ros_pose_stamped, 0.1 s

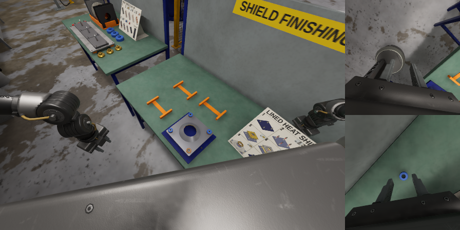R 294 -818 64, 0 -21 -98, -100 1 0, 50. L 361 279 192, 0 0 -100, 82 -57 0, 42. Base. Head -10 58. Camera 117 -11 772, 52 -9 -85, -17 -98 0
right_pose: {position: {x: 0.2943, y: -0.8185, z: 0.0635}, orientation: {x: 0.701, y: -0.706, z: 0.074, w: 0.074}}
right_gripper: {position: 0.0498}
left_pose: {position: {x: 0.3614, y: 0.2791, z: 0.1916}, orientation: {x: -0.886, y: -0.463, z: 0.000, w: 0.001}}
left_gripper: {position: 0.0416}
base: {forward: 0.0000, left: 0.0000, turn_left: 0.000}
head: {pan: -0.174, tilt: 1.013}

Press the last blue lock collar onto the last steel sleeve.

right_pose: {position: {x: 0.2931, y: -0.8184, z: 0.0334}, orientation: {x: 0.701, y: -0.705, z: 0.074, w: 0.074}}
left_pose: {position: {x: 0.3618, y: 0.2787, z: 0.1915}, orientation: {x: -0.886, y: -0.463, z: 0.000, w: 0.002}}
base: {forward: -0.0002, left: 0.0000, turn_left: 0.000}
